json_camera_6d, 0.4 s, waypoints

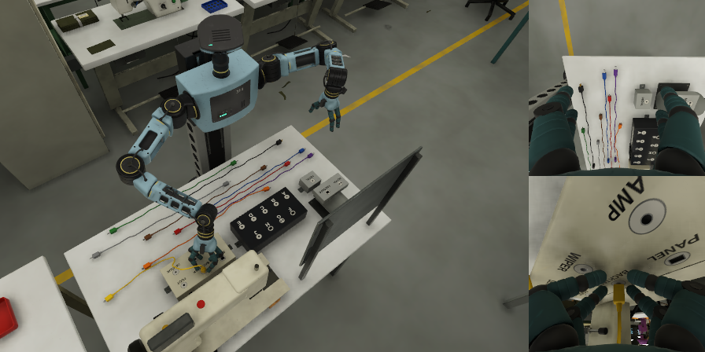R -228 338 1250, -11 90 42, 99 14 -3, 21, tips 19 -19 109, 19 19 109, -19 21 131, -19 -21 131. L 259 -253 1427, -6 55 83, 61 68 -41, 112, tips 19 66 131, 19 -66 131, -19 -66 131, -19 66 131. Base. Camera 1306, 6 -55 -83
{"right": {"position": [-0.228, 0.338, 1.250], "rotation": [0.080, -0.410, 0.908, 0.990, 0.135, -0.026], "gripper": 0.021, "thumb": [0.019, -0.019, 0.109], "index": [0.019, 0.019, 0.109], "middle": [-0.019, 0.021, 0.131], "ring": [-0.019, -0.021, 0.131]}, "left": {"position": [0.259, -0.253, 1.427], "rotation": [0.789, -0.484, 0.379, 0.612, 0.679, -0.406], "gripper": 0.112, "thumb": [0.019, 0.066, 0.131], "index": [0.019, -0.066, 0.131], "middle": [-0.019, -0.066, 0.131], "ring": [-0.019, 0.066, 0.131]}, "base": [0.000, 0.000, 0.000]}

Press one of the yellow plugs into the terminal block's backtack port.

{"right": {"position": [-0.228, 0.337, 1.249], "rotation": [0.080, -0.409, 0.909, 0.991, 0.135, -0.026], "gripper": 0.021, "thumb": [0.019, -0.019, 0.109], "index": [0.019, 0.019, 0.109], "middle": [-0.019, 0.021, 0.131], "ring": [-0.019, -0.021, 0.131]}, "left": {"position": [0.259, -0.253, 1.427], "rotation": [0.789, -0.484, 0.379, 0.612, 0.679, -0.407], "gripper": 0.112, "thumb": [0.019, 0.066, 0.131], "index": [0.019, -0.066, 0.131], "middle": [-0.019, -0.066, 0.131], "ring": [-0.019, 0.066, 0.131]}, "base": [0.000, 0.000, 0.000]}
